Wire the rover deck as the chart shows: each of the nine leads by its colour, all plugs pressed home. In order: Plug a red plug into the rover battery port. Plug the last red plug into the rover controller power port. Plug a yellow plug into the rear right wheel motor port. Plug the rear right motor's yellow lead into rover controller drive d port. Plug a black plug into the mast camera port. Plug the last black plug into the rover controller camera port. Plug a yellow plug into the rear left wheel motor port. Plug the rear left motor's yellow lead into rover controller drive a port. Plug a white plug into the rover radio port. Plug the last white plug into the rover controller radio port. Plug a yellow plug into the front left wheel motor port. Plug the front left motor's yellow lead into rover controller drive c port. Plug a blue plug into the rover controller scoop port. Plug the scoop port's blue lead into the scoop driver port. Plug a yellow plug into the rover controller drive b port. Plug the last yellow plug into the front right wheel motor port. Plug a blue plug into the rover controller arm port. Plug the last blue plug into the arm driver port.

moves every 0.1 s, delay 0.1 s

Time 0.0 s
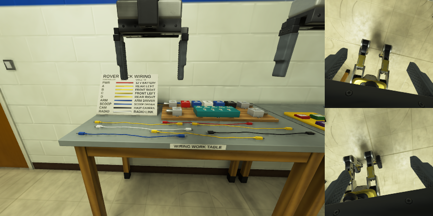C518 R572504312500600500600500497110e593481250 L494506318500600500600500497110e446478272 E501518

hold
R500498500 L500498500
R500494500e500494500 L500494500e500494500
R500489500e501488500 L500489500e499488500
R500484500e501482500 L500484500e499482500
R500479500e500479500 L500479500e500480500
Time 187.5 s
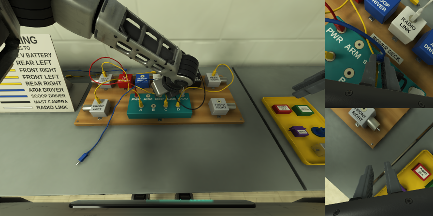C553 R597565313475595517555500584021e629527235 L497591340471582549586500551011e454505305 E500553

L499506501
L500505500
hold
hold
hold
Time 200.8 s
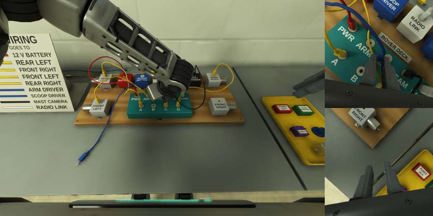C553 R598565313475595517555500584021e629527235 L493592335471582549586500551011e451503305 E500553

L506491507
L511488514
L512493515
L509501512e509502500
L505508506
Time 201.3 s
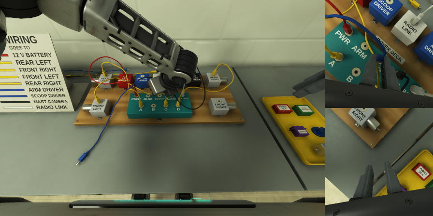C553 R597565313475595517555500584021e629527235 L496588339471582549586500551011e452503305 E500553

L502511502
L500510500
L500507500
L500507500
L500508500
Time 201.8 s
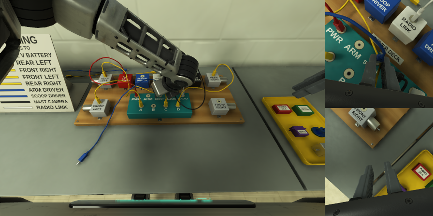C553 R597565313475595517555500584021e629527235 L497592340471582549586500551011e454506305 E500553

L500506500
hold
hold
L500503500
L500506500
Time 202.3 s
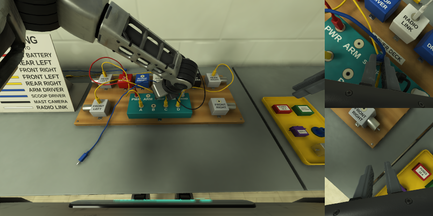C553 R598565313475595517555500584021e629527235 L497594340471582549586500551011e455507306 E500553

L500510501
L500513501
L499515501
L499514501
hold
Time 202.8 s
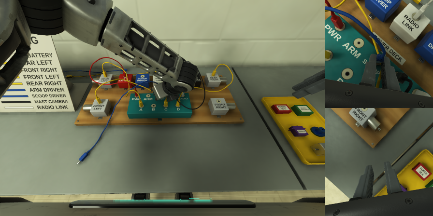C552 R598565313475595517555500584021e629527236 L497595341470581551586500551011e456508307 E500553

hold
L500507501
L500502500
L500501500
hold
hold
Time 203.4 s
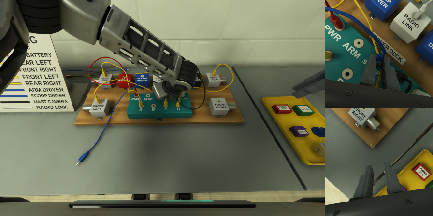C553 R598565313475595517555500584021e629527235 L497595340471582550586500551011e455508306 E500553

hold
L500495500
L500490500
L500488500e499490497
L499489499
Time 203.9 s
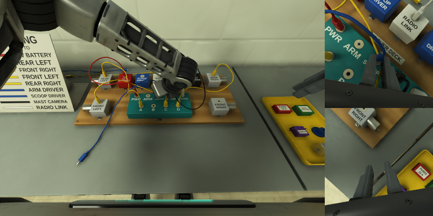C553 R598565313475595517555500584021e629527235 L497593340471582549586500551011e454507306 E500553

L494492496
L487494493
L483496489
L482498487
L486500490
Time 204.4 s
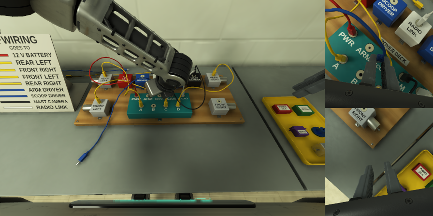C553 R598565313475595517555500584021e629527235 L491589336471582549586500551011e449502304 E500553

L491501494
L495501496
hold
hold
hold
L509505506
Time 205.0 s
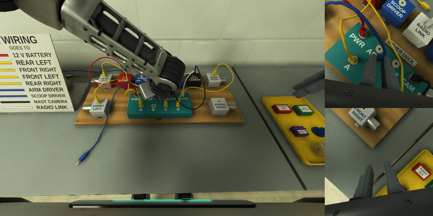C553 R597565313475595517555500584021e629527235 L488589334471582549586500551011e446501304 E500553

L517508511
L520507513
L518503514e516507501
L514501517e513505500
L510501519
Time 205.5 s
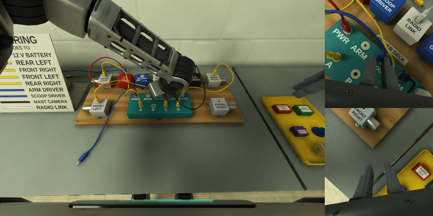C553 R597565313475595517555500584021e629527235 L495592339471582549586500551011e453505305 E500553

L507501518
L505500516
L503500510
L500500501
L497499488
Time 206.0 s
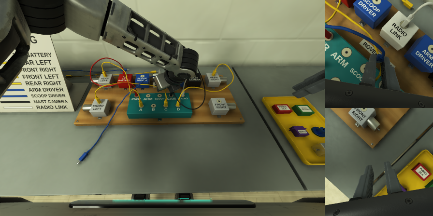C553 R598565313475595517555500584021e629527235 L499592348471582549586500551011e456508306 E500553

L494498478
L495499481
L497499490
L499500497
hold
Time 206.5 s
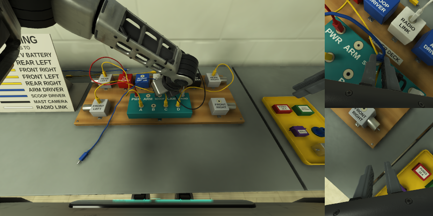C553 R598565313475595517555500584021e629527235 L497591341471582549586500551011e453506305 E500553

hold
L496497498500508500500e493491498
L492495496500516500500
L490494495500519500500
L491494496500519500500
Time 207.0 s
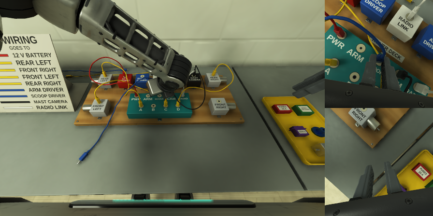C553 R597565313475595517555500584021e629527235 L495590339479582553593500537011e450503305 E500553

L493494497500518500500
L494495497499518501500
L495497498500519501500e480491495
L497498498500519500500e479494495
L498500499500518500500e473506499
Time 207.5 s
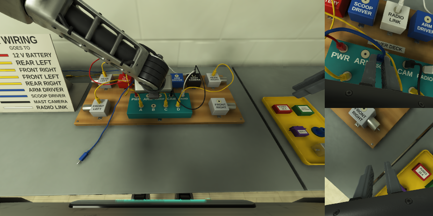C553 R598565313475595517555500584021e629527235 L491588338498582557600501502011e437498303 E500553

L499501500500518500500
L501502501500519499500e475508498
L502501501500519500500e474512498
L504502502500519500500
L504502503500519500500e481510497
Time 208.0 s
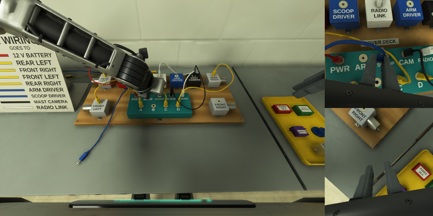C553 R597565313475595517555500584021e629527235 L492588338518582554595500468011e424502302 E500553

L504502503500518500500e481511497
L502502502500517500500
L501501501500511500500
hold
hold
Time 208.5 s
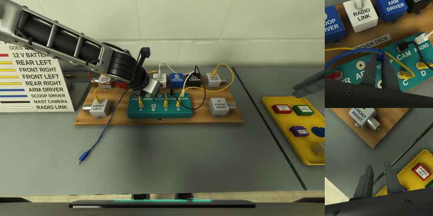C553 R598565313475595517555500584021e629527235 L493589339532582547582500443011e416505300 E500553

hold
L503505501
L507509504
L509508510
L510503517
L511501522
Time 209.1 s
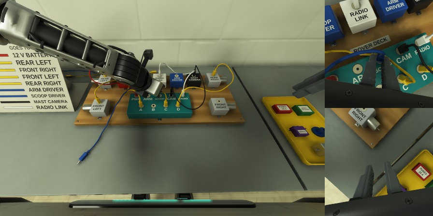C553 R597565313475595517555500584021e629527235 L495592341532582547583500444011e419507302 E500553

L512500524
L510500521e507510505
L507500517e504511504
L503501510
L501500501
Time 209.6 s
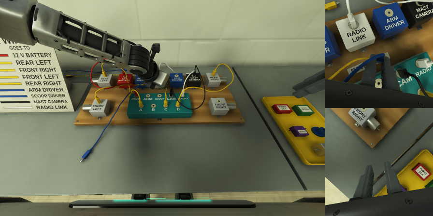C553 R597565313475595517555500584021e629527235 L501592352532582547583500444011e424511305 E500553

L495499485
L489498472
L488498470
L491499477
L496501487
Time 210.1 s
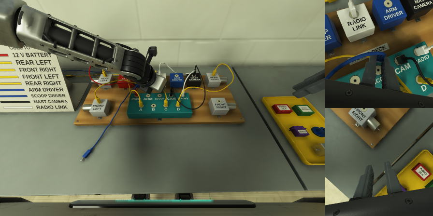C553 R598565313475595517555500584021e629527235 L497591344532582548583500444011e419510303 E500553

L499502496
L500504500
L500505500
L500506500
L499506500e501501501
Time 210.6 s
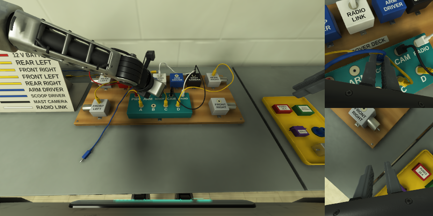C553 R597565313475595517555500584021e629527235 L496592340532582547583500444011e417511303 E500553

L499505500
hold
hold
L499507500
L500510501
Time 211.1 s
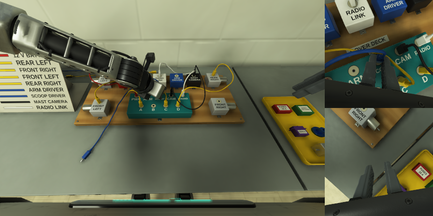C553 R597565313475595517555500584021e629527235 L496594340532582548583500444011e418512303 E500553

L500513501
L500515501
L500514501
hold
hold
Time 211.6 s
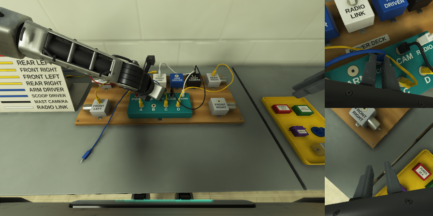C553 R598565313475595517555500584021e629527236 L497596341533581549583500444011e418514304 E500553

hold
L500505501
L499500500
L500499500
hold
hold
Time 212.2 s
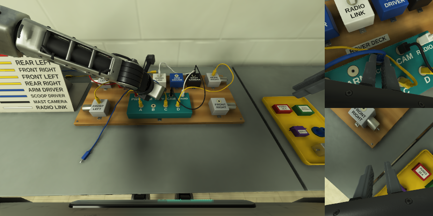C553 R597565313475595517555500584021e629527235 L496595340532582547583500444011e418513303 E500553

hold
L500499500500500500511
hold
hold
hold
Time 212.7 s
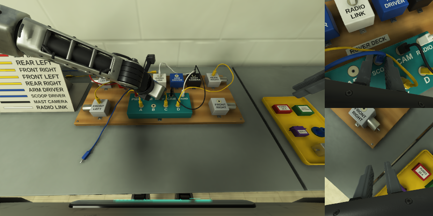C553 R597565313475595517555500584021e629527235 L497595340532582547583500444022e418513303 E500553

L499498498
L494486491e493486494
L489471484
L485461478
L483457475499501501500
L483455474496501502500e480464472
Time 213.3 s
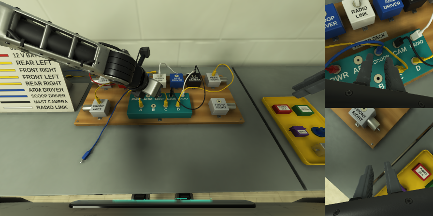C553 R597565313475595517555500584021e629527235 L492585334532582548583500444022e412505298 E500553

L484454475494502504500
L486454476490503508500
L487453478486504511516
L488451480484504511500
L487450481484505511500
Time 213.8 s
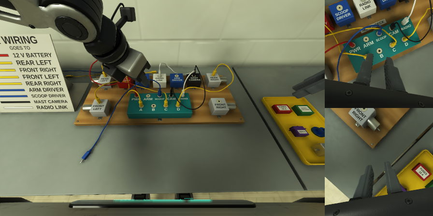C553 R598565313475595517555500584021e629527235 L484560321524591534580501440030e404488284 E500553

L480455476484505512500
L471464471485505512500
L463477466485505512500e489495484
L457491463485505513500e485499483
L456505463486504514500e484505487
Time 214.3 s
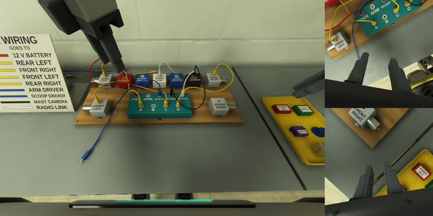C553 R597565313475595517555500584021e629527235 L471539307506600507575500433038e401483276 E500553

L458517466486504514500e485510493
L467532474486504514500e493511504
L477545483486505514500e505511517
L485551490486505514500e515511528
L489552494487504514500e522513534
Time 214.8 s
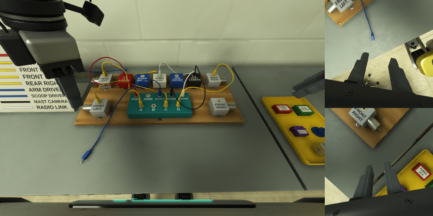C553 R598565313475595517555500584021e629527235 L452551292481596482569501427038e396487275 E500553

L490552496487504514500e527517537
L491552497488505514500e531522538
L491552498489505514500e533527537
L491551499489504514500e533535534
L491547499490504514500e526545529
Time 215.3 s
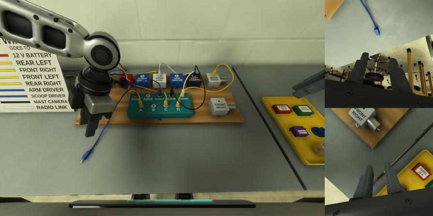C553 R597565313475595517555500584021e629527235 L446580289454581464562500422038e411498295 E500553

L491542498491504512500e521545522
L491534496495502507500e511532512
L492525495e500522504
L495513496e495513500
hold
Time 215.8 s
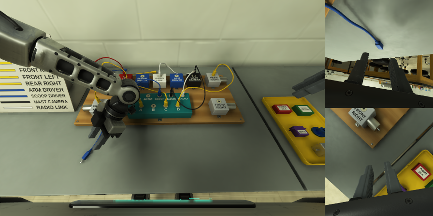C553 R597565313475595517555500584021e629527235 L441600288439566456558500419038e420518305 E500553

hold
hold
hold
L490507493e490506497
L481515486500499500500e478516493
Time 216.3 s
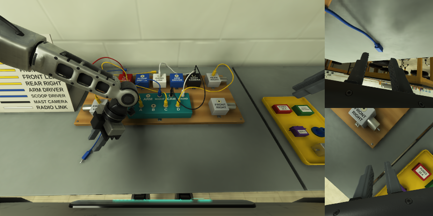C553 R598565313475595517555500584021e629527235 L441601288439567457558500419038e419519305 E500553

L480518485e478521492
L484517489500499500500e481520492
L490514493e488516495
L494511496e492511496
L498506498e496507498
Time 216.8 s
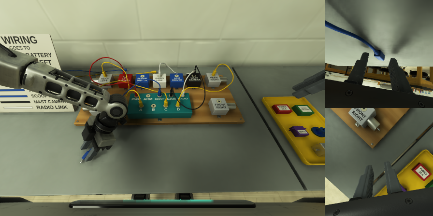C553 R598565313475595517555500584021e629527235 L432609281440567456560500420038e409528301 E500553

Le498503499
hold
hold
hold
L500501500500500500462
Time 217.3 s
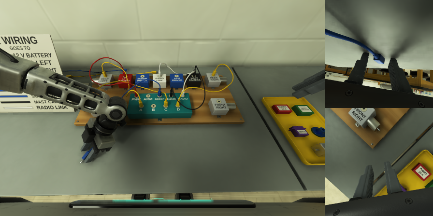C553 R597565313475595517555500584021e629527235 L432611281440567456559500420038e408530300 E500553

hold
hold
hold
hold
hold
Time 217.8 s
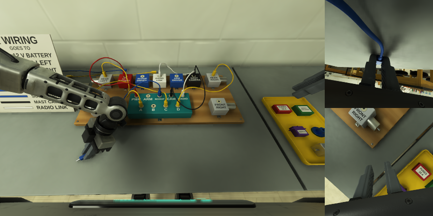C553 R597565313475595517555500584021e629527235 L432611281440567456559500420011e408530300 E500553

L503484502502499497500
L508466505505498494500
L511454507507497491500
L512450508509496488500e475464478
L512449511510495487500e475464474
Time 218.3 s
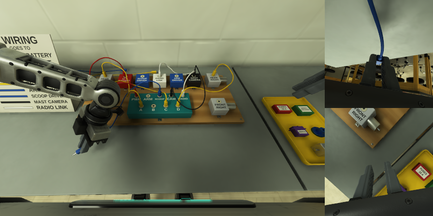C553 R597565313475595517555500584021e629527235 L435596283449576460562500422011e402521297 E500553

L511448512511495487500
L511448513511495488500
L512448515511496488500
L513450520511496488500
L515454526511495488500
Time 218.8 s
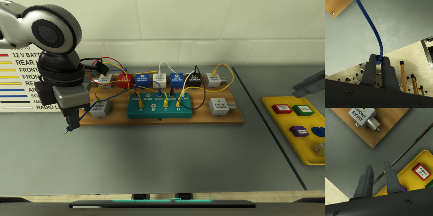C553 R598565313475595517555500584021e629527235 L442568291473593475569501427011e390506282 E500553

L519464536511495488500e501486494
L522476546512496488500e507489503
L524488552513496489500e510495510
L525497554513495489500e511501513
L524501556513495489500e512503514
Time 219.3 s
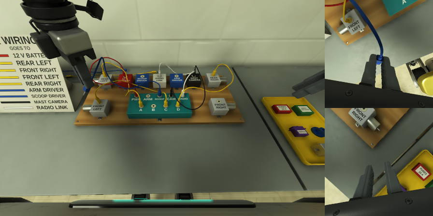C553 R597565313475595517555500584021e629527235 L453554313495600495575500434011e391500280 E500553

L524501557514496489500e512504515
L523500557514496489500e513504515
L523500557514496489500
L522502557514495490500
L521506556514495490500
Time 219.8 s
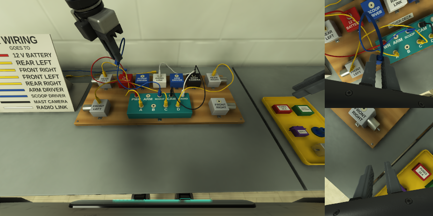C553 R597565313475595517555500584021e629527235 L465554343514597519580500440011e399502289 E500553

L519515553515496490500e512513514
L517526549515496490500
L512537540515495491500
L508545531515495491500
L505547523515496491500
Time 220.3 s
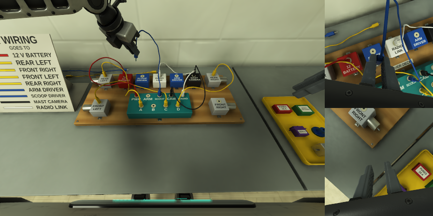C553 R597565313475595517555500584021e629527235 L474566368527585545585500447011e405511296 E500553

L502545516513497492500e496525502
L501538507508498495500
L501529501
L501517499
hold
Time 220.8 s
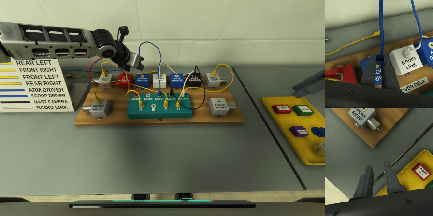C553 R597565313475595517555500584021e629527235 L475586374533575558587500451011e404523298 E500553

hold
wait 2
L499506500
L499511499
L499510499
L500507500
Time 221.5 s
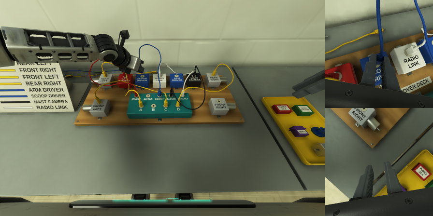C553 R597565313475595517555500584021e629527235 L475589374533575558587500451011e404525298 E500553

L500507500
L500508500
hold
L499505499
hold
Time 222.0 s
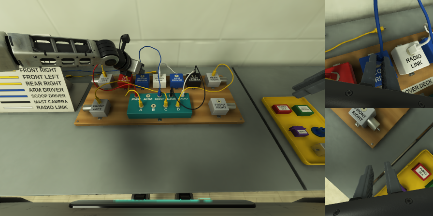C553 R597565313475595517555500584021e629527235 L475591374533574559587500451011e404527298 E500553

hold
hold
L499508500
L499512500
L500513500
L500516500
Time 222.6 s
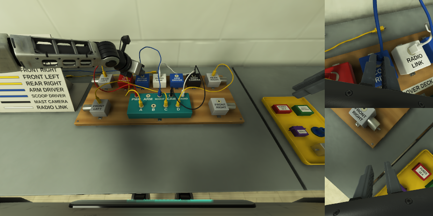C553 R598565313475595517555500584021e629527235 L475592374533574559587500451011e404528299 E500553

L500516500
hold
hold
L500509500
L499503499
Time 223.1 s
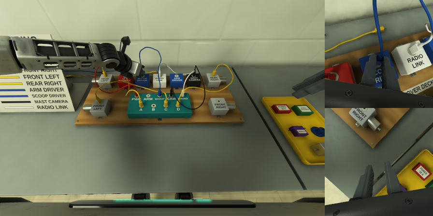C553 R597565313475595517555500584021e629527236 L475593375534573560587500451011e404529299 E500553

L499501499
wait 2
L500501499
hold
L500501499499500501510
L500501499499500501508
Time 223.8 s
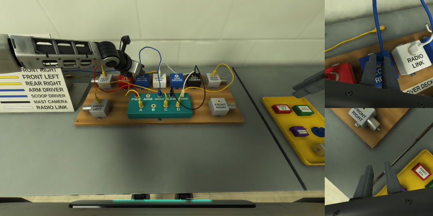C553 R598565313475595517555500584021e629527235 L475592374533574559587500451011e404528298 E500553

L500500500
L500500500e502496501
L499502500
L500504500
L499504500
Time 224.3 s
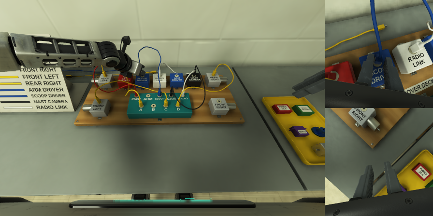C553 R597565313475595517555500584021e629527235 L475593374532575558587500451019e405527299 E500553

L500503500
hold
hold
L500500500500500500481
hold
